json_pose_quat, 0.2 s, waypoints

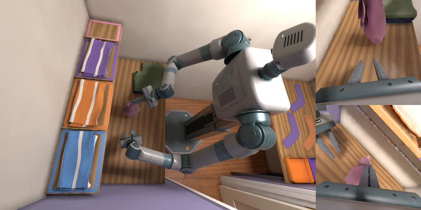R 591 -19 265, 75 9 -66, 44 -81 40, 3. L 602 154 126, 13 -54 -83, -97 -24 0, 39. Base. Camera 584 338 1202, -16 -35 -92, -98 -1 17
{"right": {"position": [0.591, -0.019, 0.265], "rotation": [0.091, 0.860, 0.298, 0.405], "gripper": 0.003}, "left": {"position": [0.602, 0.154, 0.126], "rotation": [0.179, 0.755, -0.589, 0.227], "gripper": 0.039}, "base": [0.000, 0.000, 0.000]}

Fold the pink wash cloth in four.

{"right": {"position": [0.599, -0.016, 0.264], "rotation": [0.072, 0.878, 0.231, 0.413], "gripper": 0.006}, "left": {"position": [0.606, 0.163, 0.119], "rotation": [0.156, 0.783, -0.563, 0.213], "gripper": 0.034}, "base": [0.000, 0.000, -0.001]}
